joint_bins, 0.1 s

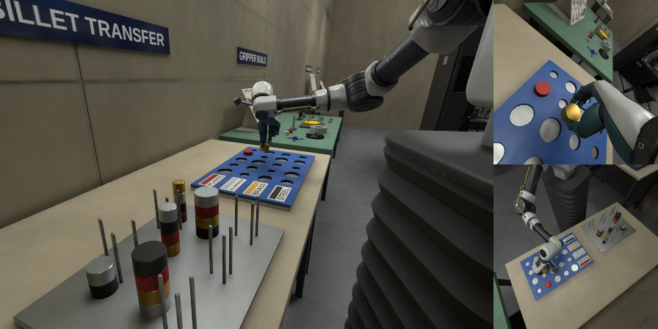R joints -3 59 80 24 -91 106, 293 -692 81, 0 0 -100, -37 -93 0, 31, tips 14 24 124, 24 70 125, 5 70 125, -10 43 56, -22 42 51. Torso joints 457. Base. Camera 368 284 339, 0 -94 -34, -100 -1 3

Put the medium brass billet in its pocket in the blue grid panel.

129 129 118 131 127 134 44 128 128 128 128 128 128 128 128 128 128 128 128 128 128 128 128 128 128 128
